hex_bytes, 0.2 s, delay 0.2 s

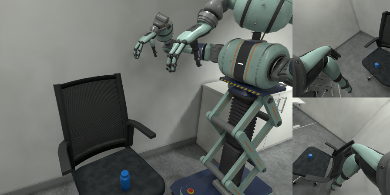R 0 227 1095, 0 100 1, -92 0 -40, 96, tips 15 -12 123, 21 106 124, 4 106 125, -13 107 122. L 128 161 622, 0 100 0, 91 0 40, 96, tips 15 12 123, 21 -106 124, 4 -106 125, -13 -107 122. Camera 1388, 0 41 91, 100 0 0

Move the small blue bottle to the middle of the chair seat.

7F58049098008008000008008008008008008008008008008008008008047F88F4800800800000800800800800800800800800800800800800
